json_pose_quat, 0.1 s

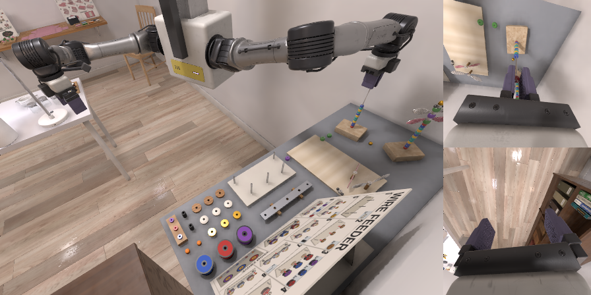R 559 -81 1087, 0 0 -100, 0 100 0, 94. L -126 705 1032, 0 1 -100, -95 32 0, 12. Base. Camera 693 727 1450, -50 -48 -72, -61 79 -10
{"right": {"position": [0.559, -0.081, 1.087], "rotation": [0.000, 0.000, -1.000, 0.000], "gripper": 0.094}, "left": {"position": [-0.126, 0.705, 1.032], "rotation": [0.001, -0.581, 0.814, 0.003], "gripper": 0.012}, "base": [0.000, 0.000, 0.000]}

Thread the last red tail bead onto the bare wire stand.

{"left": {"position": [-0.126, 0.705, 1.016], "gripper": 0.009}}
